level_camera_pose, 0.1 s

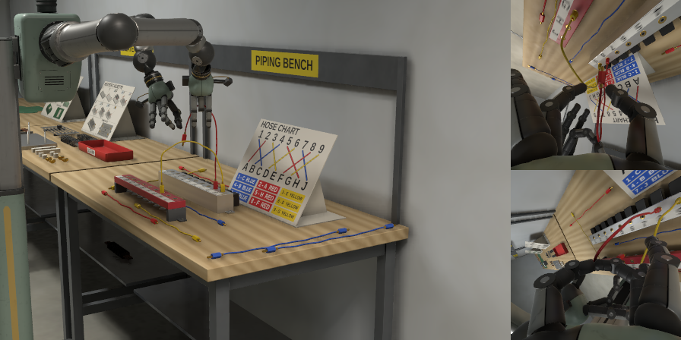R -175 275 2280, -8 74 67, 9 67 -74, 0, tips 0 -10 129, 23 78 145, 0 5 131, -23 78 145. L -260 338 2292, 44 86 -27, 37 10 92, 28, tips 0 24 145, 23 -102 130, 0 -22 147, -23 -102 130. Base. Camera 608, 0 21 98, 100 0 0
R456569820492574567509567426000t500500500i500500500m500500500r500500500 L435584823544586473537510592028t500500500i500500500m500500500r500500500 B500500500

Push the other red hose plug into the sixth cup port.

Rt500503498m500493496r500501500 L438588823546585476534508594028t500501500i500501501r500501501
